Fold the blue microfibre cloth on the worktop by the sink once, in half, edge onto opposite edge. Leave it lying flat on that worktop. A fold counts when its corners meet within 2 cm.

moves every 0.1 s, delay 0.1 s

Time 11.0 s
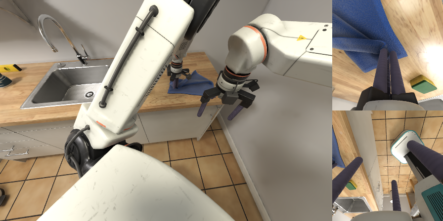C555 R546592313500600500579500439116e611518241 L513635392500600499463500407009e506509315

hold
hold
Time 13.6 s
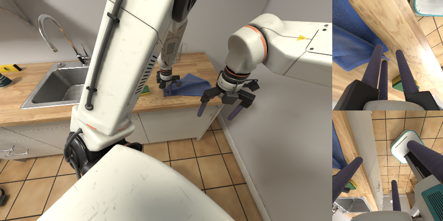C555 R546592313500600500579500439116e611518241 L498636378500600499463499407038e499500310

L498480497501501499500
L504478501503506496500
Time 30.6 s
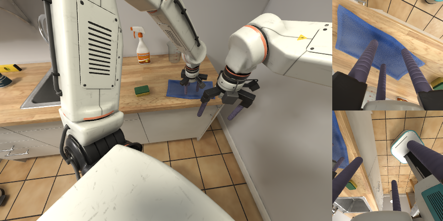C555 R546592314500600500579500439116e611518241 L536622376514598512426518435065e472495320

L488487527
L492496517
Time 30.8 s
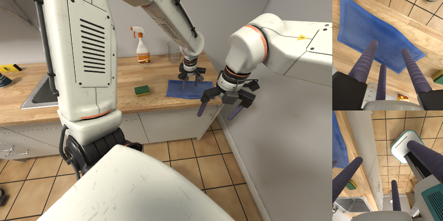C555 R546592314500600500579500439116e611518241 L533618382514598511426518435065e467494321

hold
L500498498
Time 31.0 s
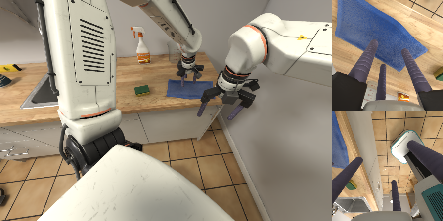C555 R546592313500600500579500439116e611518240 L532618384514598511426517435065e466495323

hold
hold
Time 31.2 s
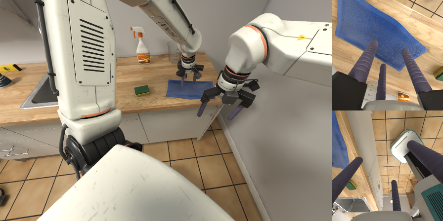C555 R546592313500600500579500439116e611518241 L532617384513598511426518435065e465495323

hold
hold
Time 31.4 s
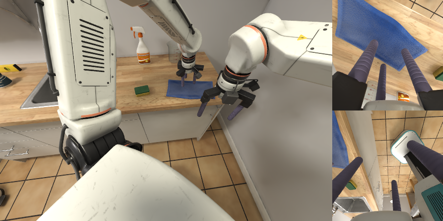C555 R546592313500600500579500439116e611518241 L532617384513598511426518435065e465495323

L501499499
L501499499
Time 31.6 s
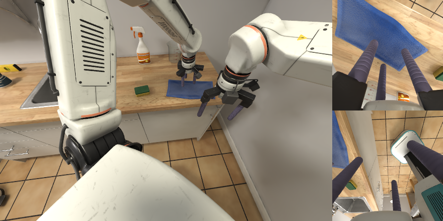C555 R546592313500600500579500439116e611518241 L532617384513598511426518435065e466495323

hold
hold
L494488494500500500518
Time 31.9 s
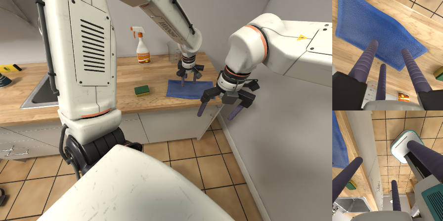C555 R546592313500600500579500439116e611518241 L532617385513598511426518435065e466495323

L487476489500500500540
L478468482
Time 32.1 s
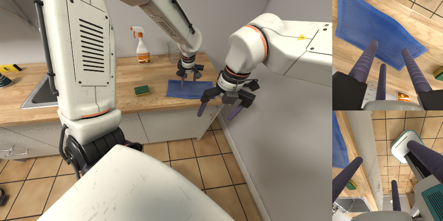C555 R546592313500600500579500439116e611518240 L531616384513598511426517435065e464494321

L473466478500500500537
L478474482
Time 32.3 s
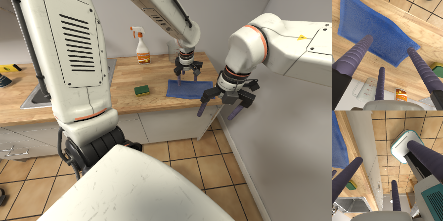C555 R546592313500600500579500439116e611518240 L527609380514598512426518435104e458491316

L486485488
L490491492
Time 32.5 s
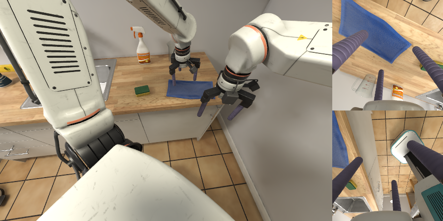C555 R546592313500600500579500439116e612518241 L522603377514598512426519435116e452488312

L491491492
L490490491e479502502
